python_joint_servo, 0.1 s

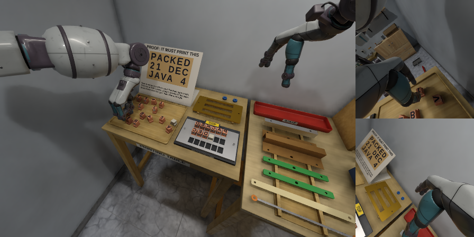R joints 88 64 -27 119 -115 95 -142, 685 -369 257, 0 0 -100, 100 0 0, 119, tips 21 -14 152, 30 130 154, 6 130 154. L joints 131 34 -110 88 114 -109 -153, 698 201 62, 0 0 -100, 90 -44 0, 14, tips 21 -34 153, 23 -82 155, 8 -54 92. Torso joints 340. Base. Head -3 46. Camera 244 -4 491, 70 -3 -72, -5 -100 0
right.servo_j([1.528, 1.121, -0.478, 2.076, -2.015, 1.656, -2.482])
right.gripper.move(0.119)
right.move_thumb(0.021, -0.014, 0.152)
right.move_index(0.030, 0.130, 0.154)
right.move_middle(0.006, 0.130, 0.154)
left.servo_j([2.295, 0.586, -1.913, 1.538, 1.987, -1.899, -2.677])
left.gripper.move(0.014)
left.move_thumb(0.021, -0.034, 0.153)
left.move_index(0.023, -0.082, 0.155)
left.move_middle(0.008, -0.054, 0.092)
torso.move(0.340)
base.move(0.000, 0.000, 0.000)
head.move(-0.050, 0.800)

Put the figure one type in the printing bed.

right.servo_j([1.527, 1.121, -0.478, 2.076, -2.015, 1.656, -2.481])
right.move_thumb(0.021, -0.013, 0.152)
right.move_middle(0.006, 0.130, 0.155)
left.servo_j([2.293, 0.589, -1.914, 1.545, 1.980, -1.892, -2.678])
left.move_thumb(0.022, -0.034, 0.153)
left.move_middle(0.009, -0.054, 0.092)
